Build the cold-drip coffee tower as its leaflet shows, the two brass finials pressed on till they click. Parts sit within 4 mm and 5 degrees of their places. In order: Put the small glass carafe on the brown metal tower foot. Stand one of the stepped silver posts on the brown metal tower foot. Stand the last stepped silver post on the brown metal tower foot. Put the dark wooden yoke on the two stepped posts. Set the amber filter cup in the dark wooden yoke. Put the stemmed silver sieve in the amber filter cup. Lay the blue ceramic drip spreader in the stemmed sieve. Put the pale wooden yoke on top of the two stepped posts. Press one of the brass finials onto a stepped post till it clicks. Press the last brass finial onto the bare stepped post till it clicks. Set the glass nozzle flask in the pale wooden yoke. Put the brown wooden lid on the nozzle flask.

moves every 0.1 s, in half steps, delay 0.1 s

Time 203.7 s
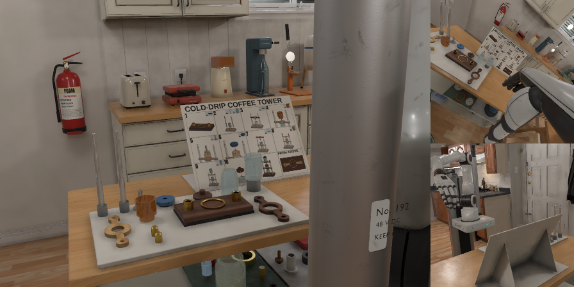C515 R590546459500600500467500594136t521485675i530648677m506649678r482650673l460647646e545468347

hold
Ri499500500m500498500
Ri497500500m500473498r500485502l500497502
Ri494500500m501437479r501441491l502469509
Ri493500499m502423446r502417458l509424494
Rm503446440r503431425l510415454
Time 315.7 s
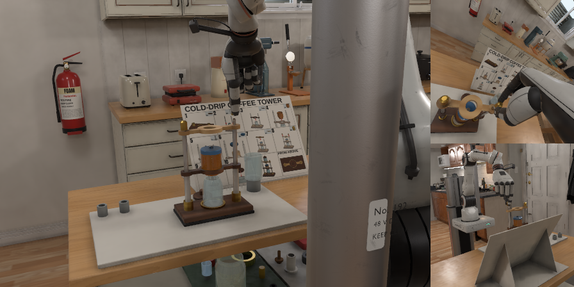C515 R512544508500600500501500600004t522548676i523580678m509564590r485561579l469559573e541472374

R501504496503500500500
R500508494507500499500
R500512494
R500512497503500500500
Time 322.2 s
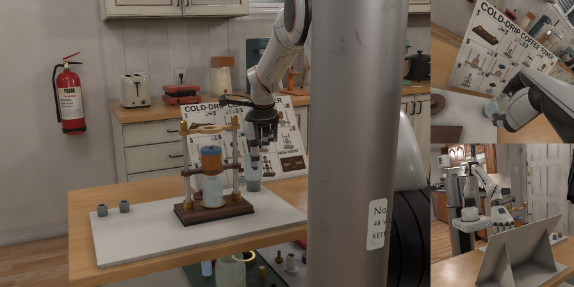C515 R527591541500600500501500600030t521530677i522601678m509562600r486557590l470556581e541492410

R501458496m500500496r500501496
R503442497m500500496r500501496l500501497
R500430497m500500496r500501496l500501497
R494422494m500500496r500501496l500501497
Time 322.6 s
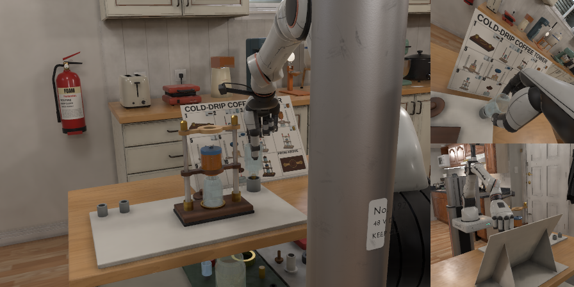C515 R527581540500600500501500600030t521530677i522601678m509562595r486558585l470558577e542490408

R479410490m500500496r499501496l500501497
R463402486
R446398477m500502498r499502498l500501498
R437404470
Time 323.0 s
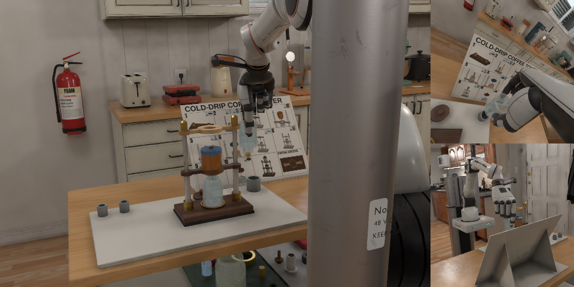C515 R521562538500600501501499600030t521530677i522601678m509562591r486559580l469559573e541486403

R432412466
R432420460
R434424450
R437424439
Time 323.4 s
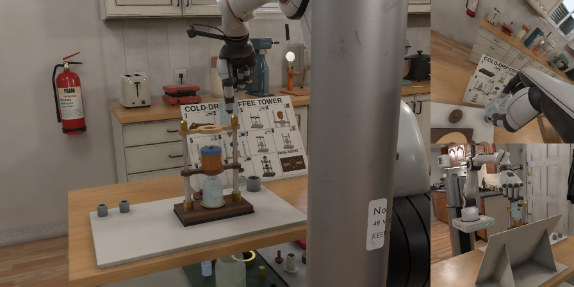C515 R507544531500600501501499600031t521530677i522601678m509564590r485560580l469559572e537482397

R452428429
R466434421
R478448418
R485464419
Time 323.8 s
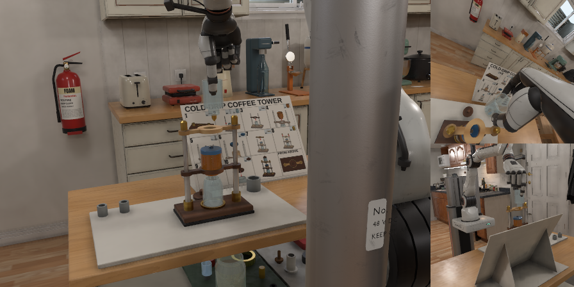C515 R497529515500600501501499600031t521530677i522601678m509564590r485560580l469559572e535477386

R490486431
R495504449
R497522469
R503534486
